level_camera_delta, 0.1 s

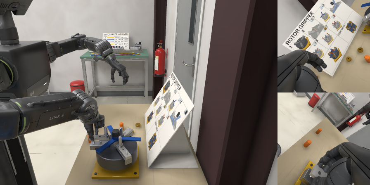R -174 414 599, 5 100 0, 0 0 100, 16, tips 14 22 104, 21 51 106, 5 51 105, -9 36 47, -18 35 43. L -111 329 976, 0 100 0, -91 0 41, 55, tips 13 -5 104, 20 -73 106, 6 -73 105, -8 -34 56, -18 -33 50. Base. Camera 542, 0 38 93, 100 1 0

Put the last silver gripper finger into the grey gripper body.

R500504500500500500485t504526491i497487495m499489495r500499499l500500500 L500500500500500500501t500500500i500500500m499500500l500500500
